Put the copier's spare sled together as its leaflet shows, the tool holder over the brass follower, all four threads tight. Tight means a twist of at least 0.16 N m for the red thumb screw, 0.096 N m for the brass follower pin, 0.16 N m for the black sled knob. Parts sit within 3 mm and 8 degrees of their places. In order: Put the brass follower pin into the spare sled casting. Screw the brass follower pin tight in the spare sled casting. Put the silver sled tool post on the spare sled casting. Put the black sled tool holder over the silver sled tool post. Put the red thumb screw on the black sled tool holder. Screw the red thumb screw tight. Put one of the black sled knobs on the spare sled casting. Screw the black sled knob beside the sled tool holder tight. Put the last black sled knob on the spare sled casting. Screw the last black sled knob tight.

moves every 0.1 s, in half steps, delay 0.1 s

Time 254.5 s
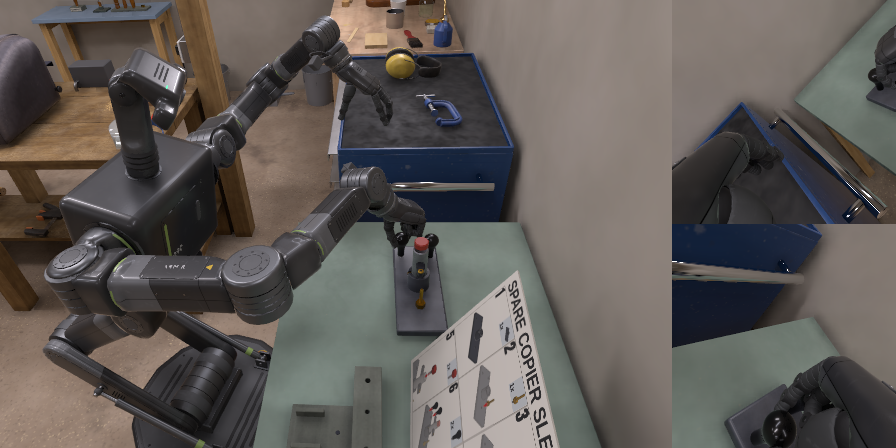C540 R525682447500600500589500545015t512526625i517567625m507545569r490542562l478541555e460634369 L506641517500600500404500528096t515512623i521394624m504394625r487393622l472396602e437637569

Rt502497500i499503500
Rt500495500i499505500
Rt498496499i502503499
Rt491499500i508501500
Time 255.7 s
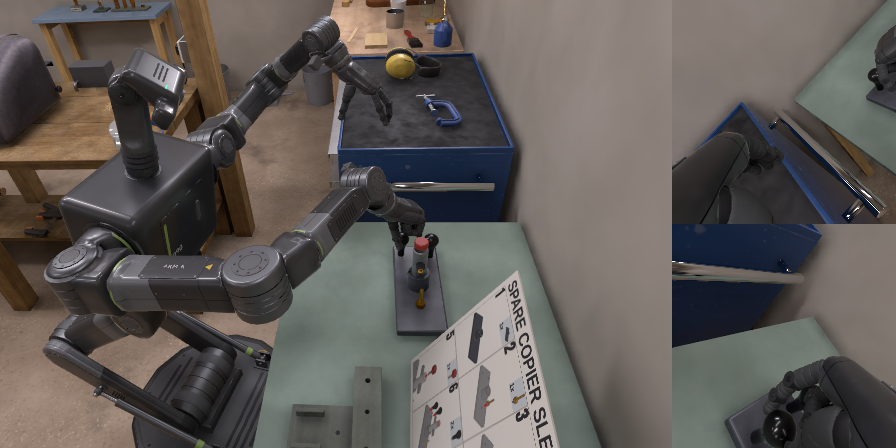C540 R525682447500600500589500545005t498532625i530561625m507545569r490542562l478541555e460634369 L506641517500600500404500528096t515512623i521394624m504394625r487393622l472396602e437637569

Rt516512498i492487495
Rt515514496i492486494
Rt515515496i492486494
Rt515516495i493485494
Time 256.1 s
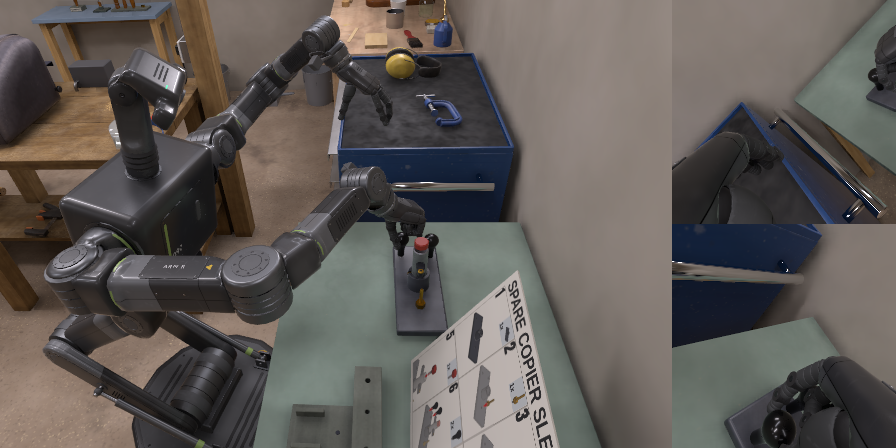C540 R525682447500600500589500545011t505528625i526564626m507545569r490542562l478541555e460634369 L506641517500600500404500528096t515512623i521394624m504394625r487393622l472396602e437637569

Rt513517494i493484494
Rt512518494
hold
Rt502498500i498502500
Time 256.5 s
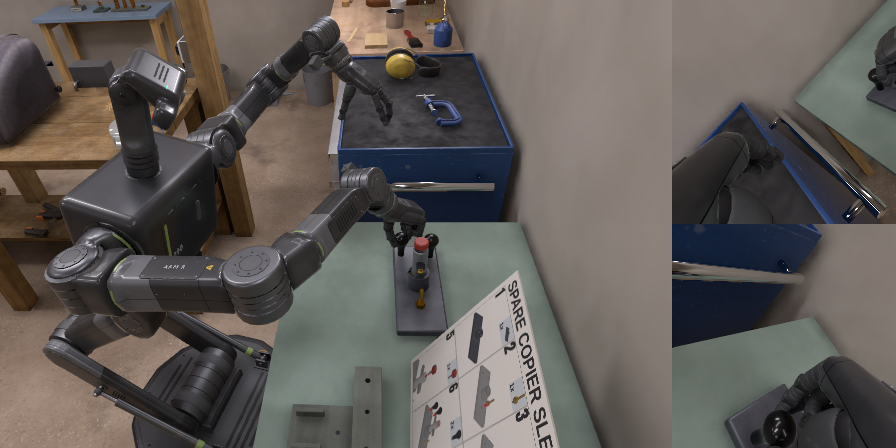C540 R525682447500600500589500545015t514526625i516566625m507545569r490542562l478541555e460634369 L506641517500600500404500528096t515512623i521394624m504394625r487393622l472396602e437637569

Rt500495500i499505500
Rt499495500i500505500
Rt494498500i505502500
Rt487502500i512498500
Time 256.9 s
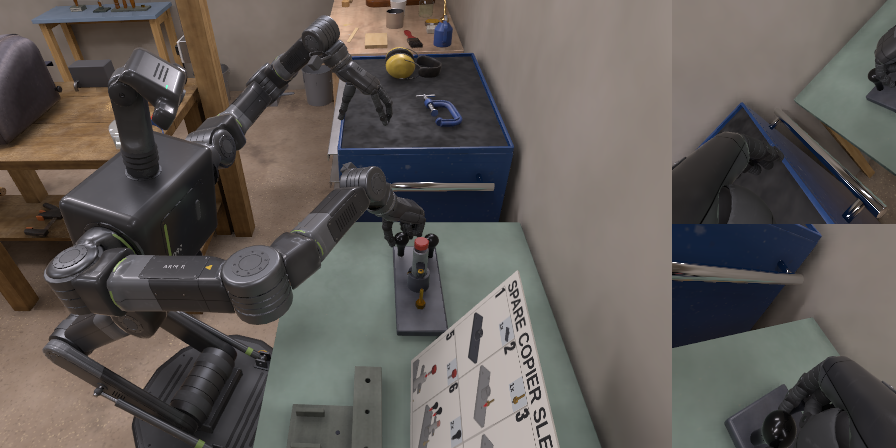C540 R525681448500600500589500545022t514521625i515571625m507545569r490542562l478541555e460634369 L506640517500600500404500528096t515512623i521394624m504394625r487393622l472396602e437637569

Rt483507500i516494500
Rt485509499i513492499
Rt496511499i505490499
Rt507514499i496486497
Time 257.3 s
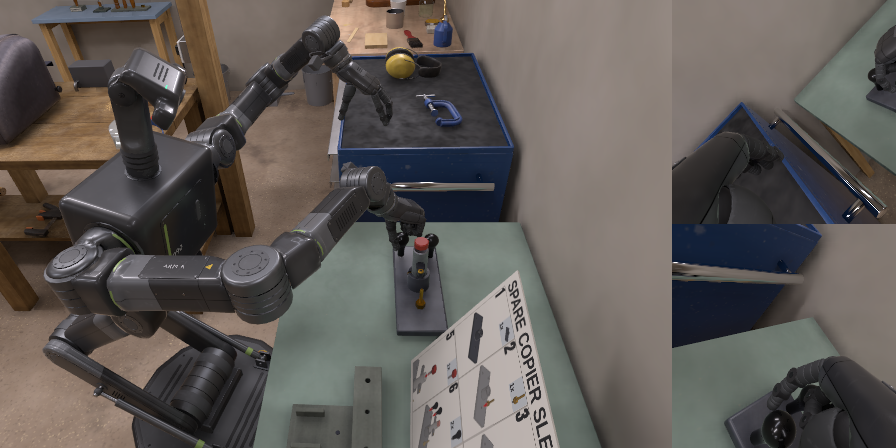C540 R525682447500600500589500545012t496528624i533565625m507545569r490542562l478541555e460634369 L506641517500600500404500528096t515512623i521394624m504394625r487393622l472396602e437637569

Rt514517498i491483495
Rt516511500i491486496
hold
Rt516511499i492487495
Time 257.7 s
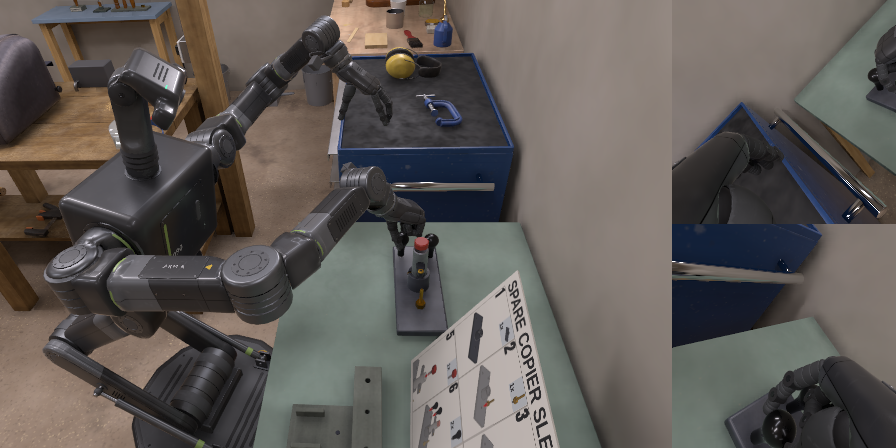C540 R525682447500600500589500545007t500531625i531561625m507545569r490542562l478541555e460634369 L506640517500600500404500528096t515512623i521394624m504394625r487393622l472396602e437637569

Rt515513497i491486494
Rt515514496
Rt516516495i492485493
Rt514517494i493484493
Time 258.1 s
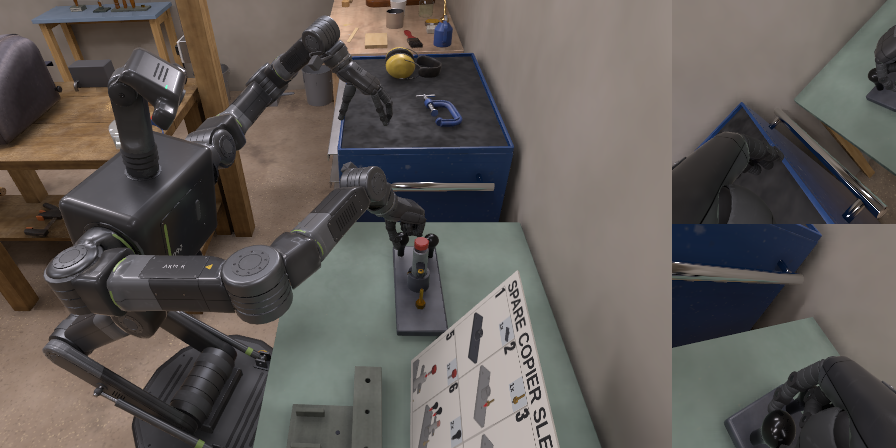C540 R525682447500600500589500545012t505527625i525565626m507545569r490542562l478541555e460634369 L506641517500600500404500528096t515512623i521394624m504394625r487393622l472396602e437637569

Rt513518494i494483494
Rt511519494i496483494
R496496498t503499500i497501500
Rt501497500i499504500
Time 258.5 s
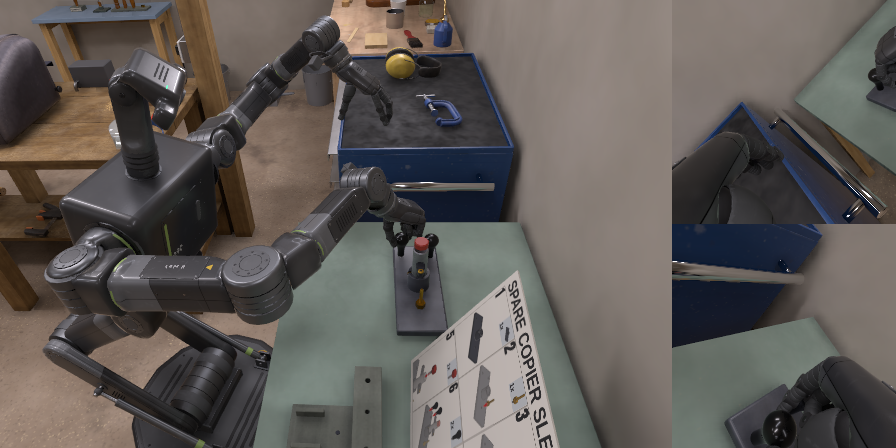C540 R525682447500600500589500545015t515526625i515567625m507545569r490542562l478541555e460634369 L506641517500600500404500528096t515512623i521394624m504394625r487393622l472396602e437637569

Rt500495499i500505500
Rt496497500i503503500
Rt490500500i510500500
Rt484505500i515495500
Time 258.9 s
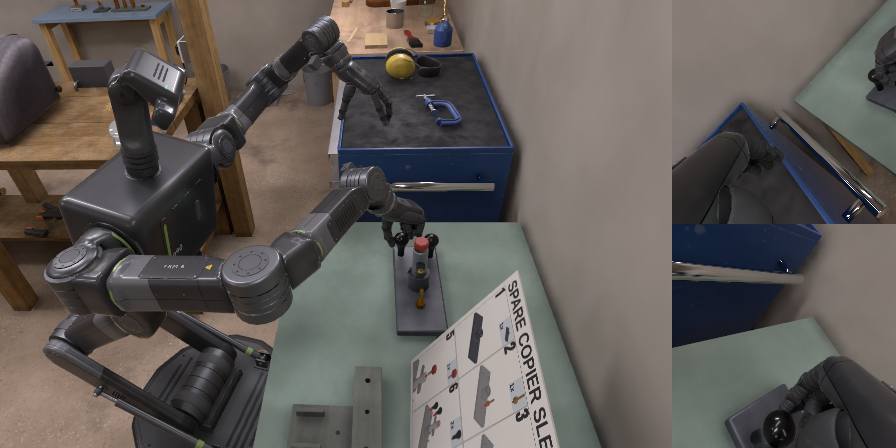C540 R525682447500600500589500545022t513521624i517572625m507545569r490542562l478541555e460634369 L506640517500600500404500528096t515512623i521394624m504394625r487393622l472396602e437637569

Rt484508500i515492500
Rt491509500i508491500
Rt503513499i499488498
Rt512517499i492484496
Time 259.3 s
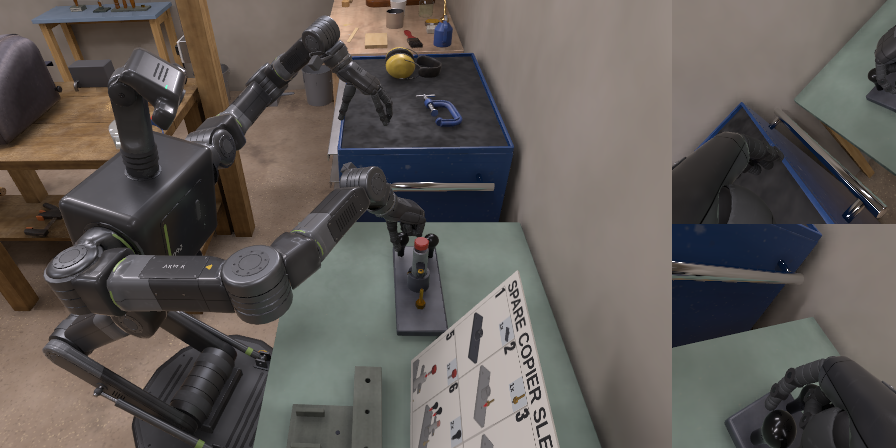C540 R525682447500600500589500545010t496529625i533563625m507545569r490542562l478541555e460634369 L506641517500600500404500528096t515512623i521394624m504394625r487393622l472396602e437637569

Rt514517497i491483494
Rt516511499i492487495
Ri492487495
Rt516511498i491487494
